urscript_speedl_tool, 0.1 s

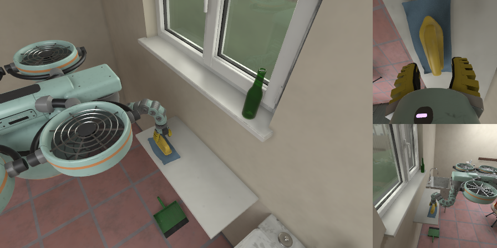R -127 972 842, 2 100 -2, 85 0 53, 60. Camera 1961, 1 71 70, 100 -2 0

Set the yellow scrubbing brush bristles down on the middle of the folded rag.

speedl(in_tool([-0.002, 0.002, -0.118, -0.13, -0.50, 0.00]), a=5)
rq_move(85)
